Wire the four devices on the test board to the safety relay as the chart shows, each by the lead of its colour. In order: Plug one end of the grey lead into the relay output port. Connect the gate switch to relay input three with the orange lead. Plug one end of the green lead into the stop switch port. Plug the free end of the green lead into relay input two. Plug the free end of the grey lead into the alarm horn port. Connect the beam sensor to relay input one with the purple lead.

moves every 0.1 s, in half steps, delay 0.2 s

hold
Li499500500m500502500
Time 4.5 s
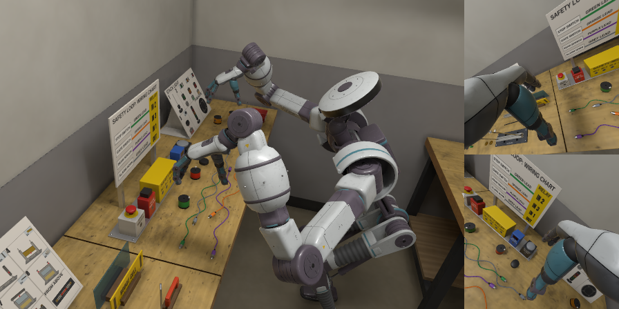C533 R507677642500600500400500502119t521487652i530630654m506630655e568696723 L492675483500600500600500498119t521514652i530370654m506370654e567710432

Li497500500m500524498
Li494500500m500554482
Li493500499m502565454
Lm503546449
Lm502519465
hold
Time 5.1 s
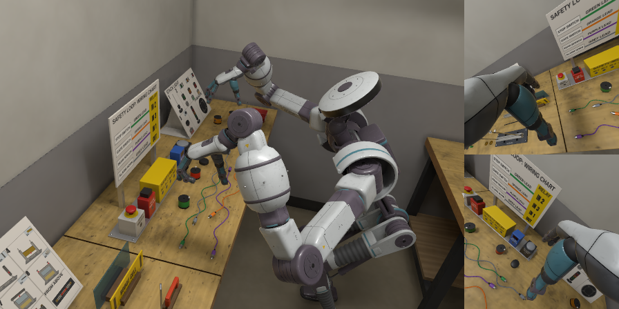C533 R507677642500600500400500502119t521487652i530630654m506630655e568696723 L492675483500600500600500498089t521514652i523373654m507436621e567710432

Lm500501492
hold
Ri499500500m500498500
Ri497500500m500476498
Ri494500500m501446482
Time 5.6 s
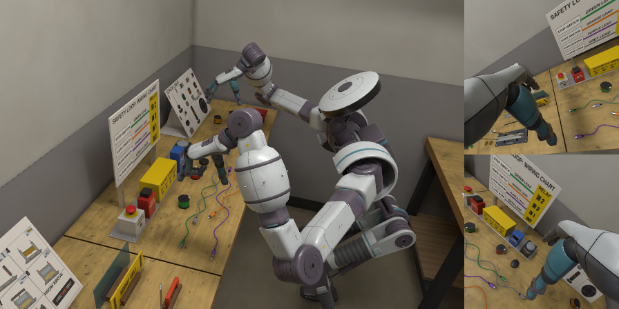C533 R507677642500600500400500502119t521487652i530630654m506630655e568696723 L492675483500600500600500498083t521514652i522374654m508446594e567710432

Ri493500499m502435454
Rm502454449
Rm502481465
hold
Rm500499492
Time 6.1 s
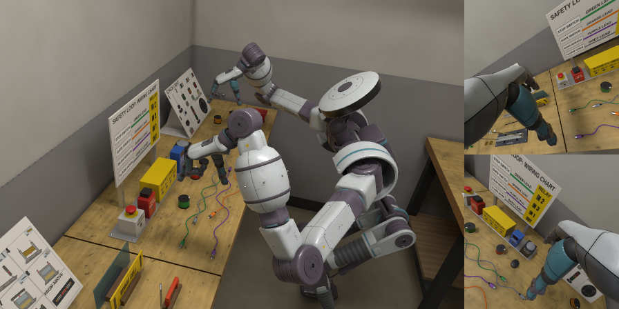C533 R507677642500600500400500502084t521486652i522626654m508556605e568696723 L492675483500600500600500498083t521514652i522374654m508446593e567710432

hold
B500501500
B499505498
B499511496
B498517495
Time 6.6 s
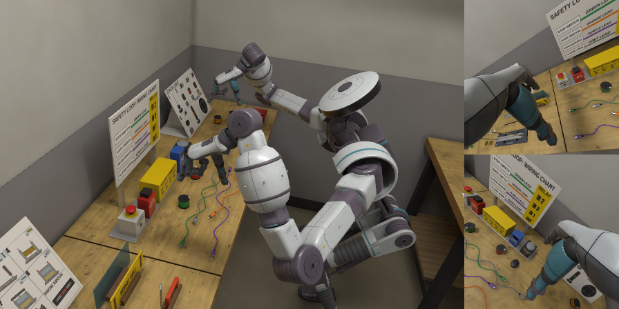C533 R507677642500600500400500502083t521486652i522626654m508554593e568696722 L492675483500600500600500498083t521514652i522374654m508446593e567710432

B497521494
B497525492
B497529490
B496532489
B496534489
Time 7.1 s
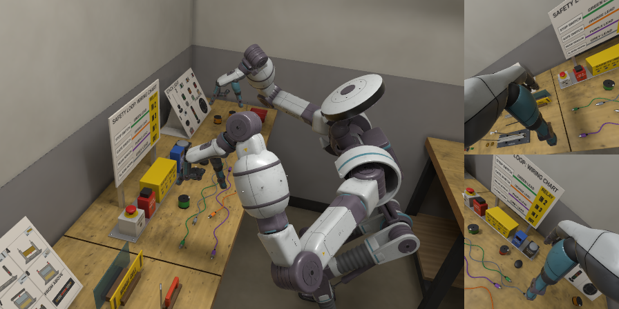C533 R510677635500600500400500505083t521486652i522626654m508554593e574696713 L491675476500600500600500495083t521514652i522374654m508446593e564710422

B496536489
B496537488
B495536488
B495535488
B496533489
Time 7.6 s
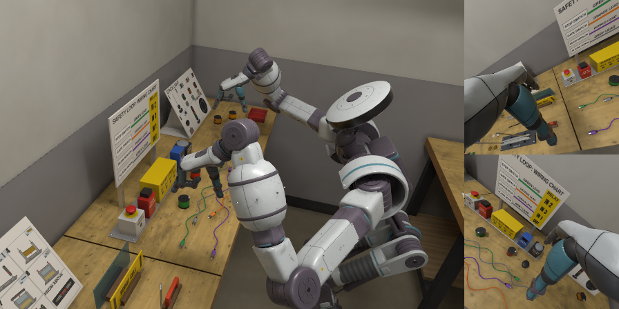C533 R514677622500600500400500509083t521486652i522626654m508554593e581696697 L488675465500600500600500491083t521514652i522374654m508446593e559710408

B497531490
B497528491
B497524492
B497520493
B498515495
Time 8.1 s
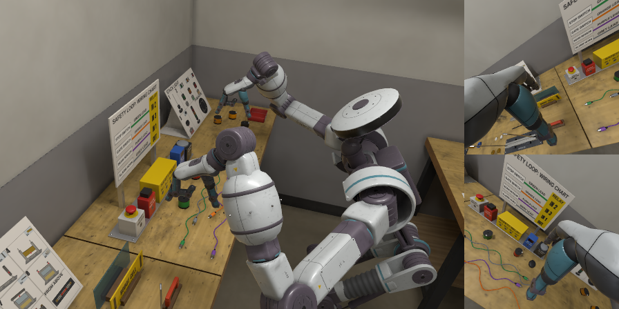C533 R518677611500600500401500513083t521486652i522626654m508554593e587696684 L485675455500600500599500487083t521514652i522374654m508446593e554710396

B499510497
hold
hold
hold
hold
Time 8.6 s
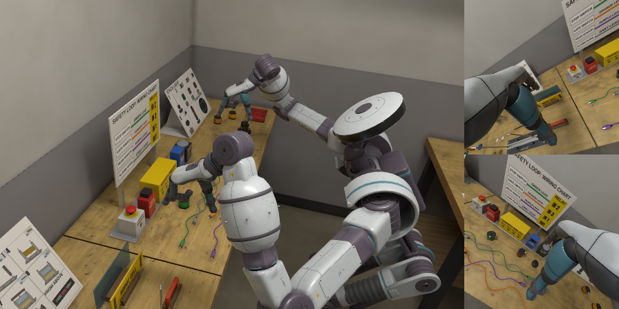C533 R519677607500600500401500514083t521486652i522626654m508554593e589696680 L484675451500600500599500486083t521514652i522374654m508446593e553710392

hold
hold
hold
hold
hold
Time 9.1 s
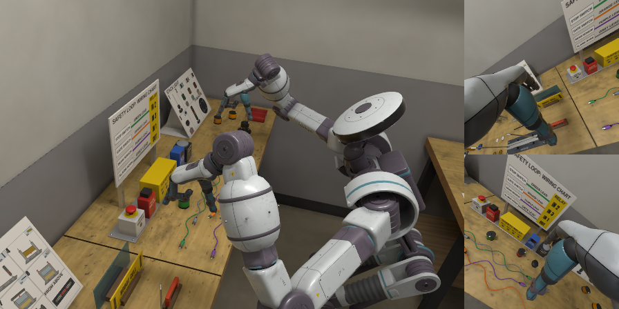C533 R519677608500600500401500514083t521486652i522626654m508554593e589696680 L484675452500600500599500486083t521514652i522374654m508446593e553710392

hold
R501500499497500500500
R503502497
R506504497494498500500
R507504496490498499500
R508504494489498498500
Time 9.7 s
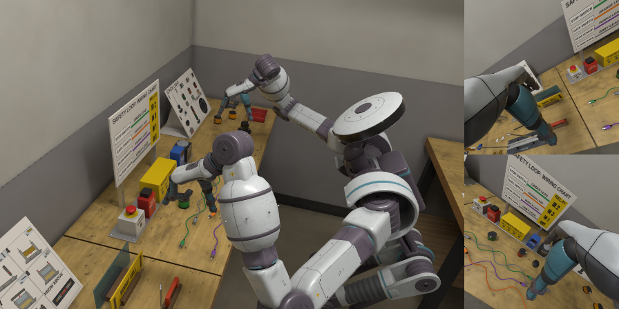C533 R519678607500600498401500514083t521486652i522626654m508554593e590697681 L484675452500600500599500486083t521514652i522374654m508446593e553710392

R511502491486496498500e516508509
R515504490484496496500e522506512
R518502490481498496500
R519502488479496496500
R522502485476496497500
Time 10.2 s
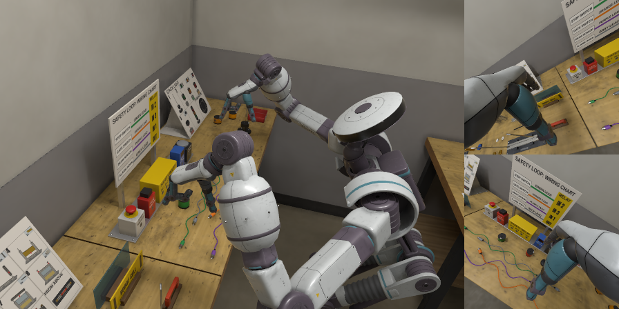C533 R523678604503599484401505511083t521486652i522625654m508554593e594699683 L484675452500600500599500486083t521514652i522374654m508446593e553710392

R525500485474498495500e532514516
R529496484470498494500e534514516
R533492482466498493500e536518514
R535490481464498491500e540518516
R536486479463500490500e544514517
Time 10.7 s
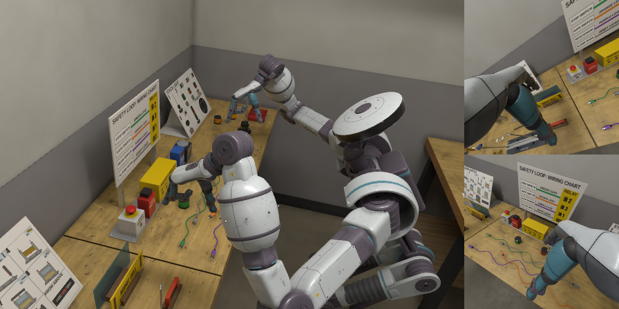C533 R531677598508591460401512506083t521486652i522625654m508554593e602704687 L484675452500600500599500486083t521514652i522374654m508446593e553710392

R535482481460504487500e547514517
R535480481457506484500e550516517
R532476483456508480500e550514517
R529474486453510477500
R524470489451512473500
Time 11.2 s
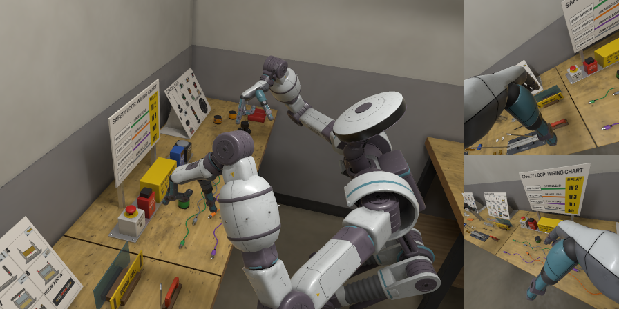C533 R541671592517569429404526503083t521486652i522625654m508554593e614707691 L484675452500600500599500486083t521514652i522374654m508446593e553710392

R518468495450516469500
R513466498449518466500e556506514
R506466503448520462500e557500512
R499464507448522459500
R492464514446522455500
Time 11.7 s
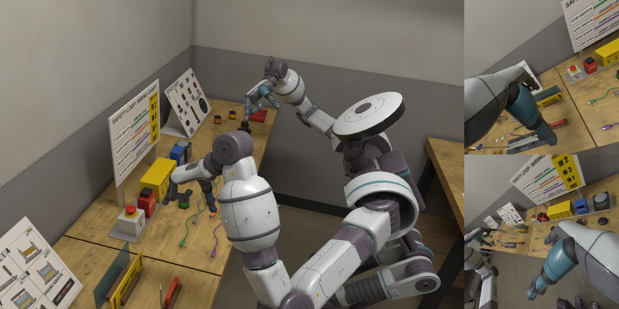C533 R545661589517524405416555499083t521486652i522625654m508554593e628710695 L484675452500600500599500486083t521514652i522374654m508446593e553710392

R488464519443522452500
R482462525443524449500
R480462528442522445500
R478462532440520441500
R474464536437520438500e545482504
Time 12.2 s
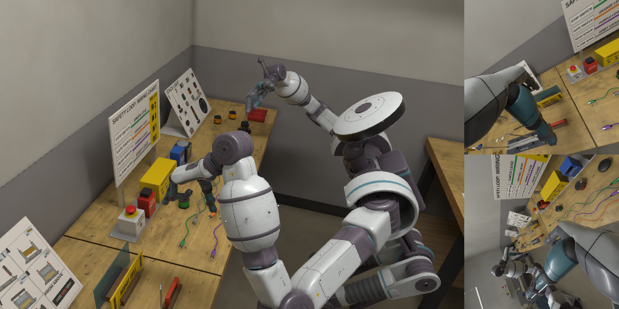C533 R540648595494470405448582477083t521486652i522625654m508554593e642708697 L484675452500600500599500486083t521514652i522374654m508446593e553710392

R470468538436518437500e543484504
R470474538434514436500e538484503
R469476539433512434500e534480502
R469480539431510433500e531480502
R467486541430508431500e528480502
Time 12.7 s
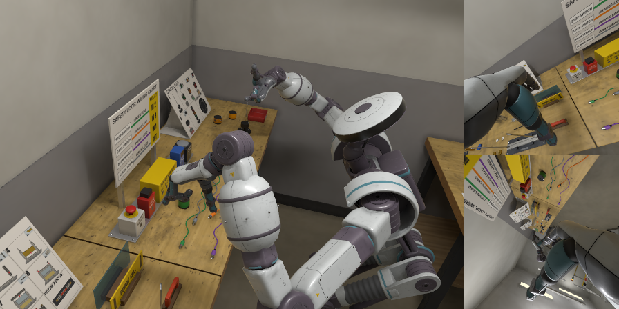C533 R530638606450439439492573433083t521486652i522625654m508554593e653703699 L484675452500600500599500486083t521514652i522374654m508446593e553710392

R465490544426508430500e527474501
R460490548420508430500e527466501
R458494551417512433500e523460499
R455500554420518439500e520460499
R456508552428522446500e514460500
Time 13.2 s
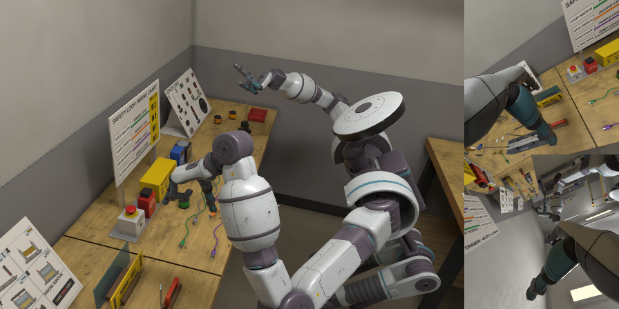C533 R518636621410460484514506401083t521486652i522625654m508554593e660694699 L484675452500600500599500486083t521514652i522374654m508446593e553710392

R459516552438526452500
R465524549445528456500
R470532546451530459500e506456497
R476542543455534460500e503458497
R483556539459534459500e501456496
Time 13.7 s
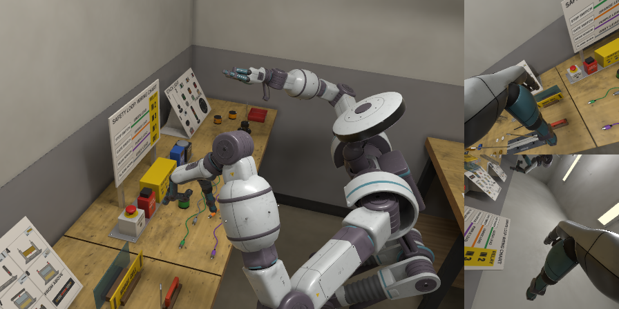C533 R507643636402506518481450415083t521486652i522625654m508554593e663681698 L484675452500600500599500486083t521514652i522374654m508446593e553710392

R492562531463534457500e497454494
R502568527465534456500e491452492
R511574521467534456500e491450492
R519578518470536456500e488452492
R527580515473536456500e483452489
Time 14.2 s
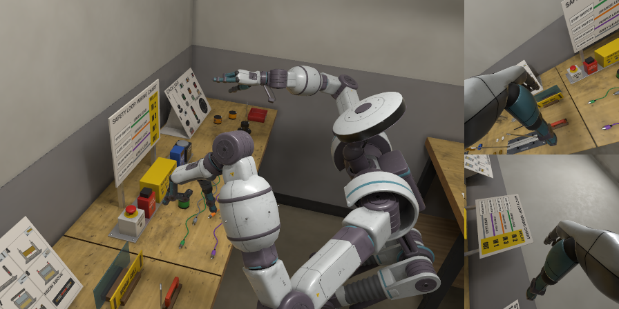C533 R506663646423553536436443449083t521486652i522625654m508554593e662669697 L484675452500600500599500486083t521514652i522374654m508446593e553710392

R534576510476536455500e483450489
R538570509479534455500e478456491
R538562509482532458500e474464492
R533548509485528464500e473472494
R527534509488524469500e470480494
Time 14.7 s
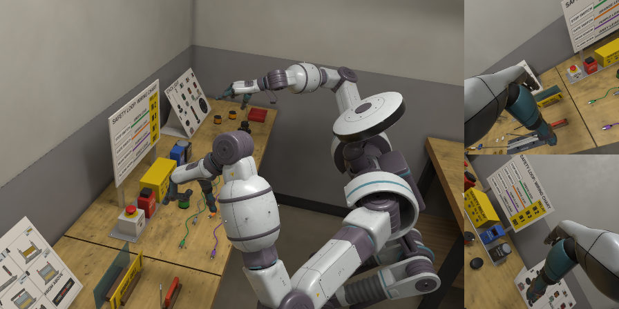C533 R517685649464585539407468485083t521486652i522625654m508554593e657659695 L484675452500600500599500486083t521514652i522374654m508446593e553710392

R520524511491520475500e474490498
R516518512492518479500e476496499
R513514512491516483500e479500499
R509512511491514483500e480500501
R507508513492512485500e482504502
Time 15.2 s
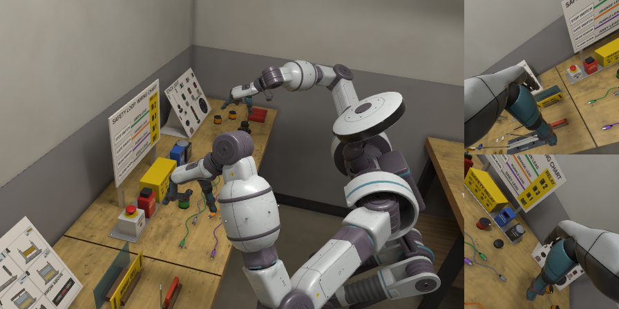C533 R524692652491594534401489506083t521486652i522625654m508554593e651658695 L484675452500600500599500486083t521514652i522374654m508446593e553710392

R507508510493510487500e484508502
R507508510494510489500e487508502
R507506510494510489500e487506502
R507506510494508489500e487508502
R509506508493508490500e489506500
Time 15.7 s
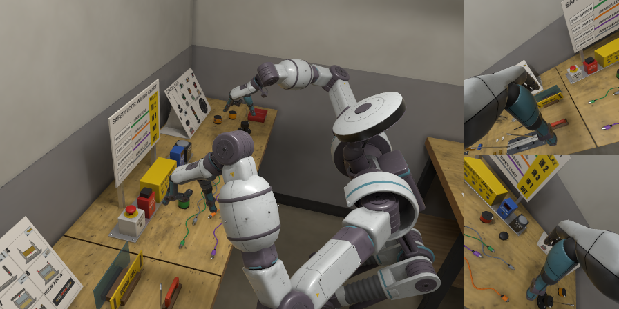C533 R527694654506596527401502516083t521486652i522625654m508554593e647660695 L484675452500600500599500486083t521514652i522374654m508446593e553710392

R509506505493508490500e490508502
R509504505494506489500e487508502
R507504507495506490500e486508500
R506504505496506493500e492506500
R507504504496504493500e494504500
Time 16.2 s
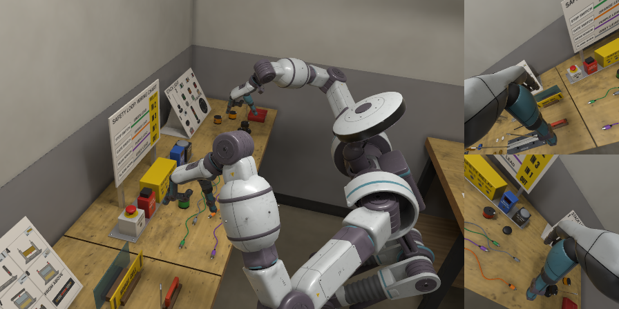C533 R530696656517596521403512522083t521486652i522625654m508554593e644662695 L484675452500600500599500486083t521514652i522374654m508446593e553710392

R506502503496504493500e492504500
R506502503497504494500
R506504503497504494500
hold
R501500501497502497500e496506502
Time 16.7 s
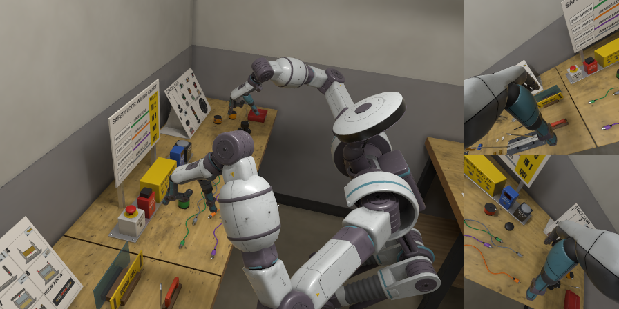C533 R532697657523596516405518526083t521486652i522625654m508554593e643663695 L484675452500600500599500486083t521514652i522374654m508446593e553710392

R503500503e496510502
R503502503500502497500
hold
hold
L500502503i500501500
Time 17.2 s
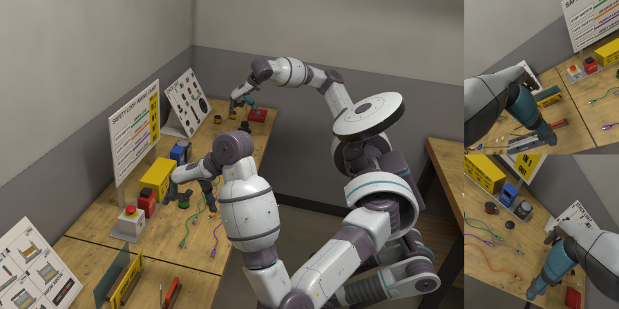C533 R532697657525596515406520527083t521486652i522625654m508554593e642664696 L484675452500600500599500486083t521514652i522374654m508446593e553710392

L500510514t500497501i500504501e507492493
L501520528497500500500t500493501i500506500e515484481
L501536548494500503500t500490501i499506499e519474474
L502552568492502503500t500490501i500507499e516470477
L501564581492502503500t500490500i500508499e509464487
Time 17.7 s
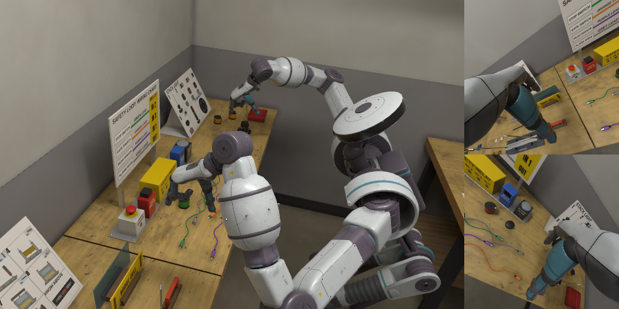C533 R532697657525596515406521527083t521486652i522625654m508554593e642664696 L484680458499600497599500486071t522506653i522384655m508446593e555706389

L501568586489502503500t500490500i500509500e497464500
L504572586487502505500t500490499i500510495e481490518
L503572588487502505500t500491499i501510490e463512539
L501572589486502503500t500491493i502509485e458504548
L503572590485502505500t501489486i502508486e459496547
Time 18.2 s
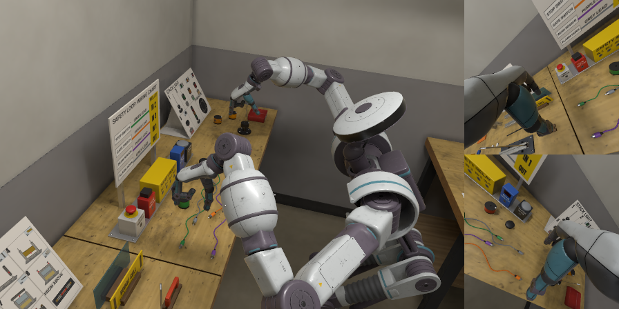C533 R532697657525596515406521527083t521486652i522625654m508554593e642664696 L484698480496599485599501484047t522490653i522400649m508446593e552702392

L504572589483502506500t502490483i502509491e455504557
L503572590485502505500t502494487i502509496e452500562
L500572591485502505500t501494493i501503499e454490564
L501570589485504505500t500492498i500503500e455482568
L504570586485504505500t500497501i500501500e457486572
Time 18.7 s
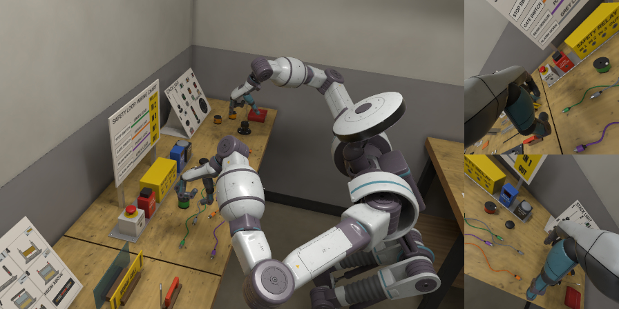C533 R532697657525596515406521527083t521486652i522625654m508554593e642664696 L484717503493595470598502483026t524476634i525414635m508446593e539700408

L504572581487502505500t500499501i501506498m500500498e461504573
L503574566490500505500t500500499i500501500m500500499e469522565
L502572551492502503500t500496499i500501501e479530552
L501568537494502503500t500495498i500503500e487528537
L502562524t501488496i502511496m500500497
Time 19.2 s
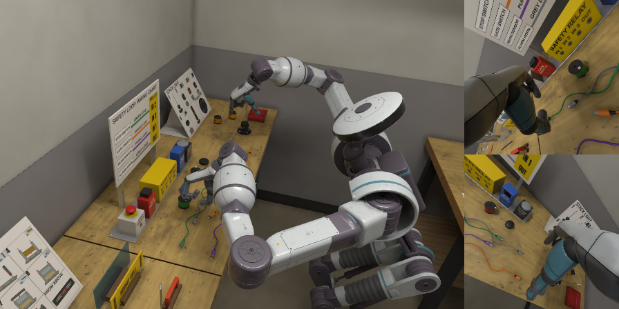C533 R532697657525596515406521527083t521486652i522625654m508554593e642664696 L485737523489590459598503481019t524471633i526416635m508446592e529703426

L502552513499500501500t500499500i500499500m500500501
L500542506
L500530503
L500522500
hold
